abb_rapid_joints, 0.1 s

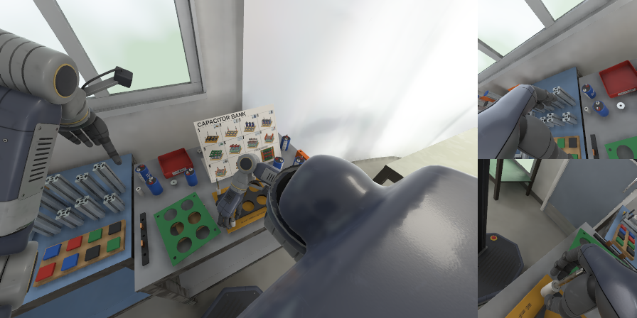R joints 100 47 -97 110 86 -93 -71, 282 -241 53, -11 3 -99, 5 100 2, 29, tips 15 25 125, 23 69 125, 6 69 126, -10 40 62, -22 39 58. L joints -14 87 -40 71 25 -115 48, 537 -65 376, 0 0 -100, -100 0 0, 96, tips 15 12 123, 21 -106 124, 4 -106 125, -13 -107 122, -28 -104 102. Torso joints 629. Base. Head -48 45. Camera 88 -62 643, 48 -53 -71, -74 -67 0
T_ROB_R: MoveAbsJ [99.7,47.5,-97.4,110.3,86.0,-93.1,-70.8], vmax, fine, tool0;
T_ROB_R: g_MoveTo 29.1;
T_ROB_R: Set_thumb [14.9,24.6,124.6];
T_ROB_R: Set_index [23.3,68.8,125.5];
T_ROB_R: Set_middle [5.8,68.6,125.5];
T_ROB_R: Set_ring [-9.8,40.0,62.3];
T_ROB_R: Set_little [-21.7,38.7,58.1];
T_ROB_L: MoveAbsJ [-13.5,86.6,-39.7,70.8,24.8,-115.5,48.1], vmax, fine, tool0;
T_ROB_L: g_MoveTo 96.0;
T_ROB_L: Set_thumb [15.0,12.0,123.1];
T_ROB_L: Set_index [21.1,-105.6,124.2];
T_ROB_L: Set_middle [4.0,-106.2,125.3];
T_ROB_L: Set_ring [-12.6,-106.9,121.5];
T_ROB_L: Set_little [-28.2,-104.4,102.2];
Set_torso [629.3];
Set_base [0.0,0.0,0.0];
Set_head [-47.8,44.7];

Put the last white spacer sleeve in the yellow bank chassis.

T_ROB_R: MoveAbsJ [99.1,48.0,-96.2,111.0,86.9,-93.7,-69.8], vmax, fine, tool0;
T_ROB_R: Set_thumb [15.1,24.7,124.6];
T_ROB_R: Set_index [23.2,69.5,125.4];
T_ROB_R: Set_middle [5.7,68.7,125.5];
T_ROB_R: Set_ring [-9.8,40.0,63.5];
T_ROB_R: Set_little [-21.5,38.7,59.3];
